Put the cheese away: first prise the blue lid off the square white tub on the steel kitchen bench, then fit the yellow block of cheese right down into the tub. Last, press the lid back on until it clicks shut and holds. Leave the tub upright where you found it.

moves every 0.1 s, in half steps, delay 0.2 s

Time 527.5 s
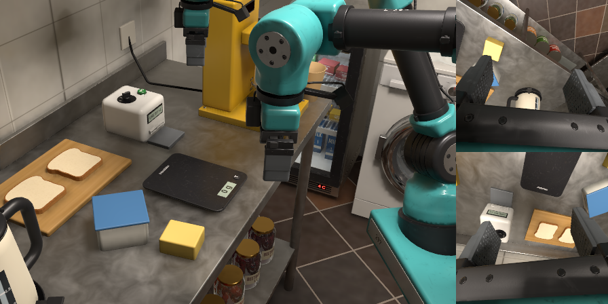C533 R487621527501600501498501400094 L521619422500600500498500400094

hold
R493508493496498499500 L487514524507498504500
R480522478488496498500 L468534559520496512497
R471532470484496499500 L457548583527494516500
R472532468482496498500 L455548591531492516500
R472532468482496498500 L455546593533490517500
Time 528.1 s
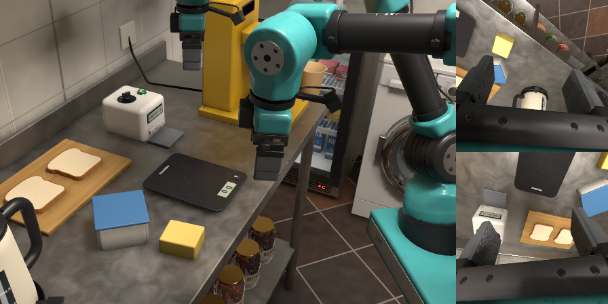C533 R484624524502600495500495400094 L517624431495599509499509400091

R470532467482494498500 L455542591533488517497
R470532467482494498500 L456540587533486517507
R472532468484496499500 L457536581531486516500
R472532468484496499500 L460532578532484515500
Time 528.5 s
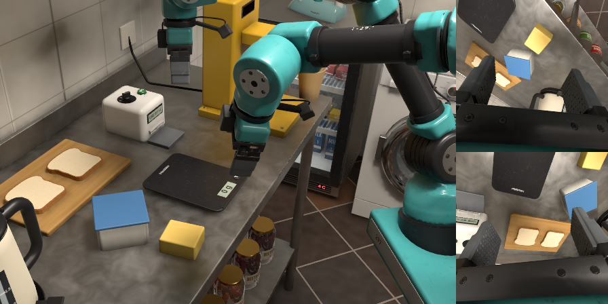C533 R478631517503598482503482402094 L508634451482593531505533406088

R471532470482494496500 L460530576532482515496
R471530470482494496500 L460528567530480514500
R472530468482496498500 L461526564530478514495
R472532468482496498500 L462524558530478514500
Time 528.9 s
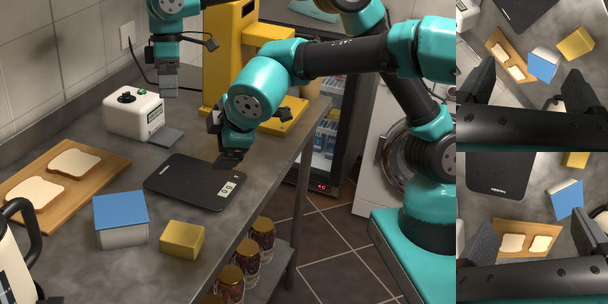C533 R472638510506595470506469405094 L499641467468582548512554417084

R472532468482496498500 L461524551528476514500
R472532468482494498500 L462524545526476513500
R471530470482494498500 L463524542526474513496
R471530470484496499500 L463524533526472513500
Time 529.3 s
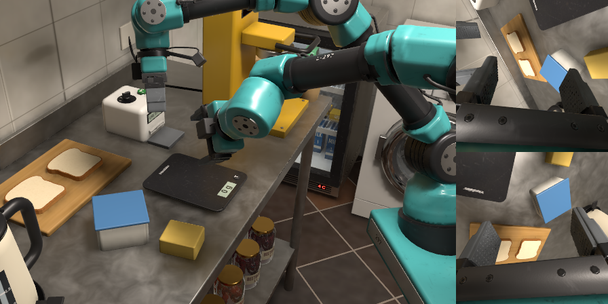C533 R466645503508590458509457410094 L491647479452567557519571432083

R472532468484496499500 L464522527524472511500
R472532468482496498500 L467522522522472511500
R473530470482496498500 L468522516520472512500
R473530472484494499500 L469524510518470512496
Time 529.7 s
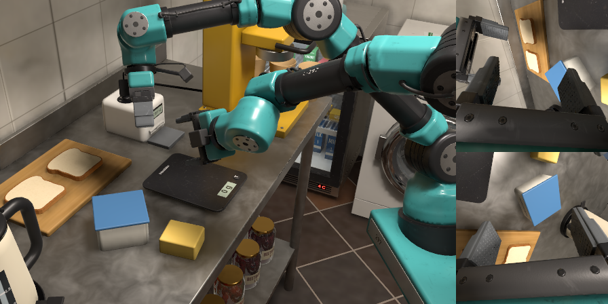C533 R459652497511584447512446417094 L483652486436552556524584451079

R473530470484494497500 L471526504518470512500
R475530471484496497500 L471526500518468514500
R481530472484496499500 L475528495516468513500
R486532477486496499500 L477530491514468511495
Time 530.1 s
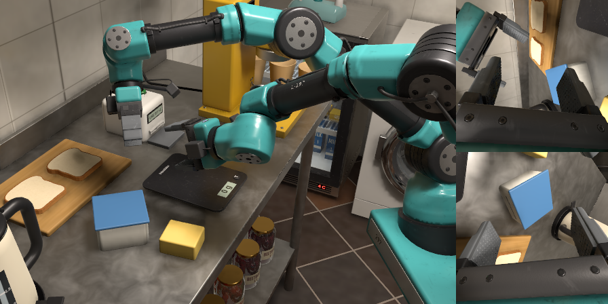C533 R453659490515577437513436425094 L477657488420538547526592469075

R492532480488498498500 L480530486512468511500
R498530481488498500500 L483530484512466513500
R501528484490498500500 L485534481510466512500
R503528484492498498500 L488534477508466512500
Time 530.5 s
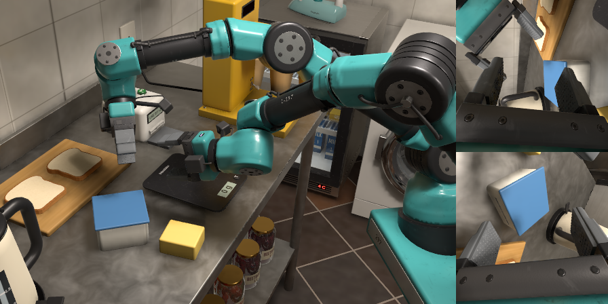C533 R451665485517570430514428432094 L472664486408527529523596485070

R503528484492496498500 L491534476507464514500
R502522488494498499500 L491538476505464513500
L493542474504464511500
L493542474502464511500
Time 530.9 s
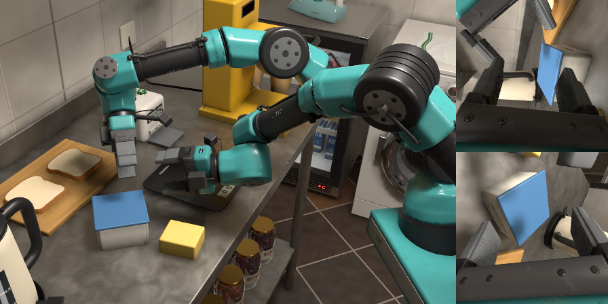C533 R451672482519565426516424437094 L469671481401516505516599497070

L493546476502464511500
R500500500 L494536480500472508500
L498518491499486504500
hold
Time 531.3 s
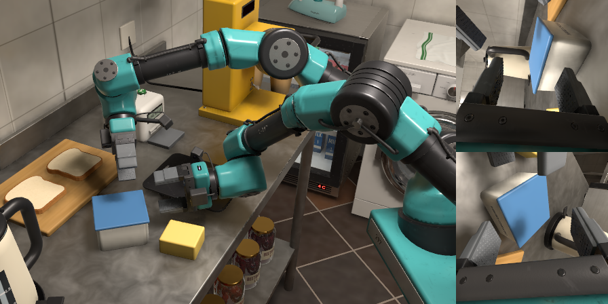C533 R451672481518565426515424437094 L468680475403509479509600502070

hold
hold
L484508491500500500460
R500502498 L469514484500498500460
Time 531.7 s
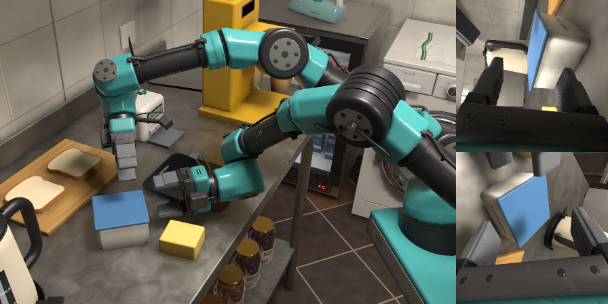C533 R452672481519565426515424437094 L468682475403508476507600502070

R500512492500498500500 L467516483500498500460
R500522488 L474510489500498500461
R499528484 L479506492
R499526484500498500500 L485500495500500500460
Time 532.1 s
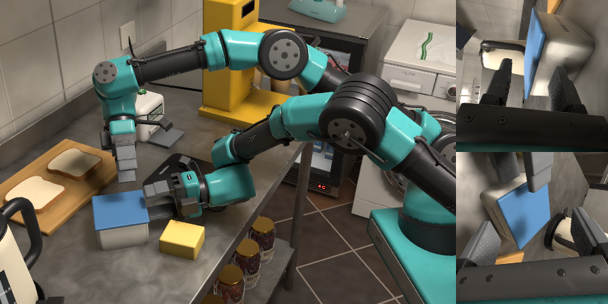C533 R452674480519565426516424437094 L462684472404508475507600502046

R502522482 L491500496
R503516484 L496500497
R503510486
R502506488
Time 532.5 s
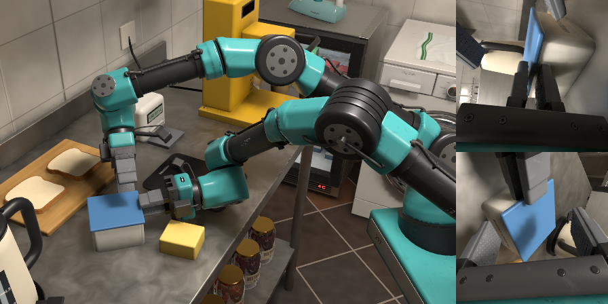C533 R452679477520565426516424438094 L459685471404508474507600502010

R503502486 L499500506
R504500489 L496500511
R504500491 L495500515
R505500487 L495500517
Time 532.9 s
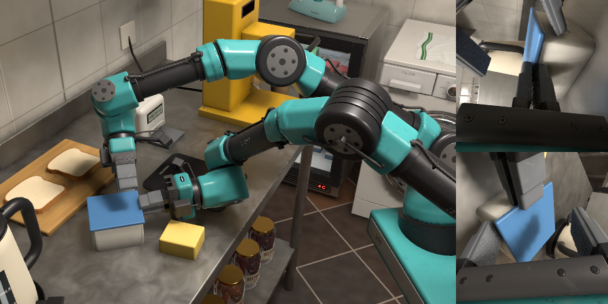C533 R452680474520565427516424437094 L459684471404508474508600502006

R505500485496500499500
hold
hold
L497500514
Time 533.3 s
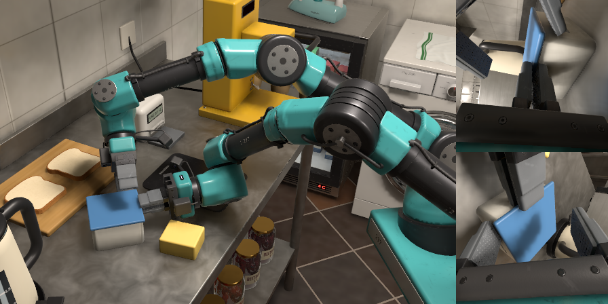C533 R452680475519567428518425436094 L459684472404508472507600501006

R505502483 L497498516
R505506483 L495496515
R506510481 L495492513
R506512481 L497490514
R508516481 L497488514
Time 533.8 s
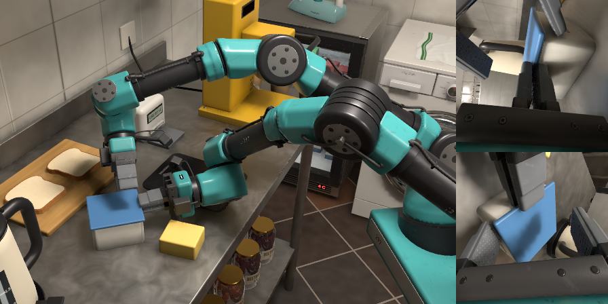C533 R452680475519567428518426435094 L458684472404508472508600501006

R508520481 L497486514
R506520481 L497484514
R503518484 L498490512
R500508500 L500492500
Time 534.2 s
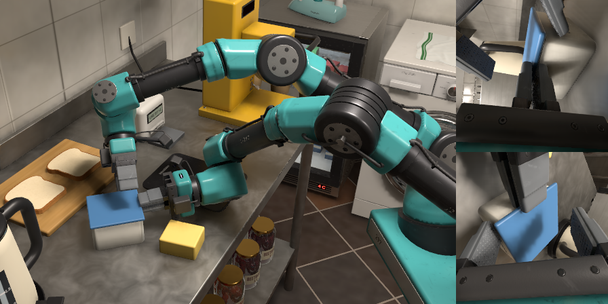C533 R452681475519567429518426435094 L458683473404508472508600500006

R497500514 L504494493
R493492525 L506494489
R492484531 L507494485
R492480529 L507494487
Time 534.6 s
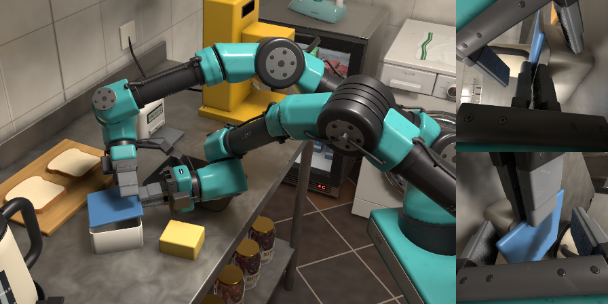C533 R452684474520565426517424438094 L458681473404508474507600502007

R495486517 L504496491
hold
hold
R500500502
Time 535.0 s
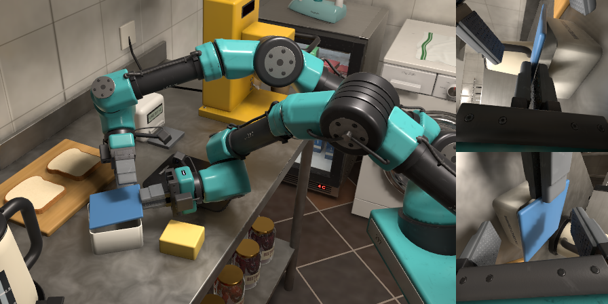C533 R451680479519564426517424438094 L460680471404508474508600502008

hold
hold
R526488485515508499500 L527486487
R551478471529516500500 L553472470
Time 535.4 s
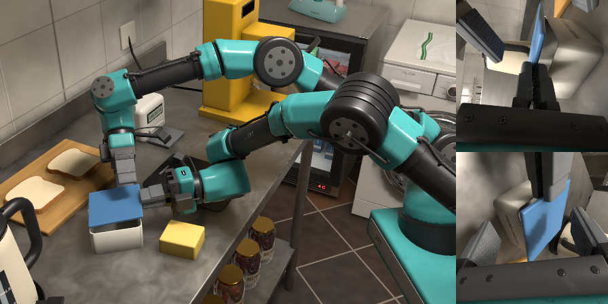C533 R451680479520564426517423438094 L460680471404508474508600502006

R562470465533520500500 L563474449
R555484470533520500500 L558494436
R554488466535520501500 L562496427
R549502469535520499497 L562498427
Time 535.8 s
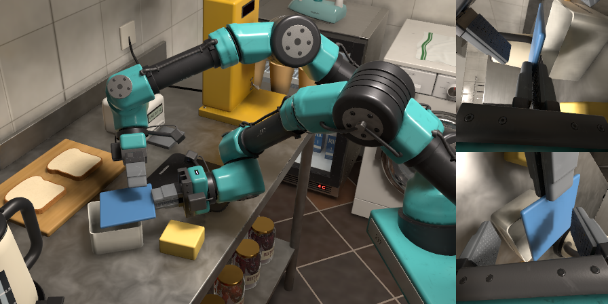C533 R459677475513575436509434425094 L468676465404508475508600502006

R545510468533520498500 L562498427
R543516468533518500496 L559498428
R543518468535518501500 L559498428
R543518470535520501500 L562498427
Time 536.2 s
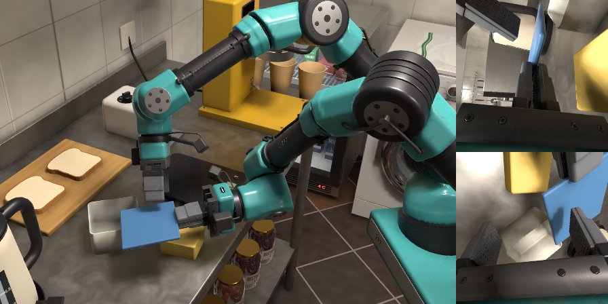C533 R470677468506589455497456410091 L482675449404508475508600502006

R543518470533520500500 L562498427
R543518470533520498497 L557498432
R543518470533520498500 L535498460
R540516471531518500500 L511500486
